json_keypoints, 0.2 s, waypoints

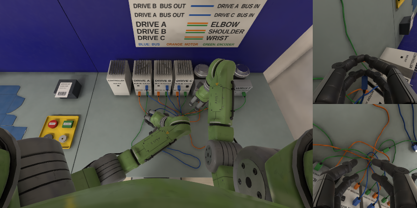R 435 -219 1003, -6 11 -99, -64 76 12, 29, tips 19 -23 147, 18 22 146, -18 22 146, -18 -22 146. L 382 45 943, 43 56 -71, 43 56 71, 0, tips 19 3 146, 18 -6 147, -18 -8 146, -18 9 146. Base. Head 0 62. Camera 96 0 1646, 47 0 -88, 0 -100 0
{"right": {"points": [442.4, -231.5, 1121.6, 451.1, -237.1, 999.6, 419.6, -200.1, 1005.5], "thumb": [18.6, -22.5, 146.7], "index": [18.4, 22.4, 146.5], "middle": [-18.4, 22.5, 146.4], "ring": [-18.4, -22.1, 146.4]}, "left": {"points": [330.4, -22.3, 1028.1, 386.4, 50.4, 950.2, 377.8, 39.1, 936.1], "thumb": [18.8, 3.1, 146.3], "index": [18.4, -5.7, 147.1], "middle": [-18.4, -8.1, 145.7], "ring": [-18.4, 8.8, 146.3]}, "base": [0.0, 0.0, 0.000], "head": [0.002, 1.080]}

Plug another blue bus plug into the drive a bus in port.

{"right": {"points": [450.1, -181.9, 1120.7, 455.5, -183.0, 998.4, 415.4, -155.4, 1006.3], "thumb": [18.6, -22.4, 146.7], "index": [18.4, 21.7, 146.7], "middle": [-18.4, 22.2, 146.3], "ring": [-18.4, -22.9, 146.3]}, "left": {"points": [320.9, -29.1, 1002.9, 391.1, 53.2, 949.9, 384.5, 45.3, 932.8], "thumb": [18.7, -28.4, 123.3], "index": [18.4, 39.1, 110.5], "middle": [-18.4, 34.5, 113.1], "ring": [-18.4, -34.6, 112.7]}, "base": [0.0, 0.4, 0.000]}
